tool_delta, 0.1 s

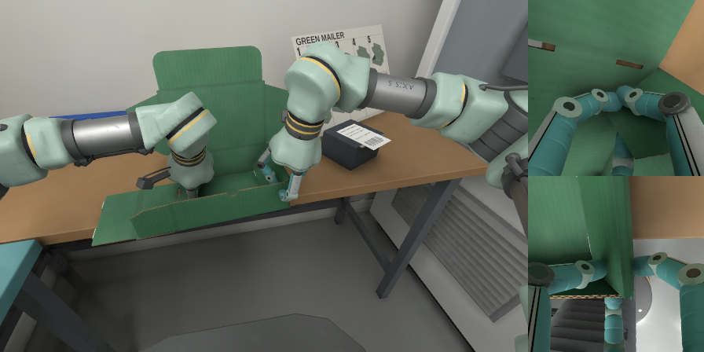R 39 345 396, -16 98 15, 92 20 -35, 22, tips 0 -18 141, 20 13 143, -15 6 140. L -166 389 443, -19 90 39, -89 -33 32, 1, tips 0 8 144, -1 -2 141, -14 5 147. Base. Camera 401, 0 62 78, 100 0 0

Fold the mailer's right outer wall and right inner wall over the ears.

R504505515498502496478t500506499i476484487m519494490 L506495515502502501523t500480487i484512485m537508475 B500500500
